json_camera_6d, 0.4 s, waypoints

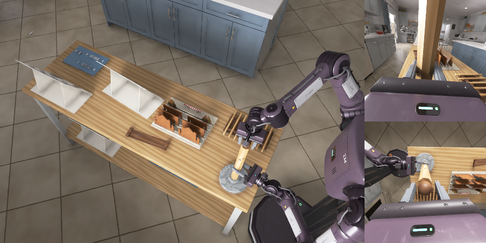R 285 99 1211, 1 54 84, -91 -34 23, 50. L 284 230 1430, -81 -49 33, 59 -69 43, 38. Base. Camera 2375, -2 -54 -84
{"right": {"position": [0.285, 0.099, 1.211], "rotation": [-0.410, 0.768, -0.493, -0.912, -0.340, 0.228], "gripper": 0.050}, "left": {"position": [0.284, 0.230, 1.430], "rotation": [-0.017, -0.536, -0.844, 0.588, -0.688, 0.425], "gripper": 0.038}, "base": [0.000, 0.000, 0.000]}

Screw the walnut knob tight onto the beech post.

{"right": {"position": [0.285, 0.099, 1.211], "rotation": [0.383, 0.769, -0.512, -0.923, 0.329, -0.198], "gripper": 0.050}, "left": {"position": [0.284, 0.234, 1.434], "rotation": [-0.023, -0.548, -0.836, 0.588, -0.684, 0.432], "gripper": 0.028}, "base": [0.000, 0.000, 0.000]}
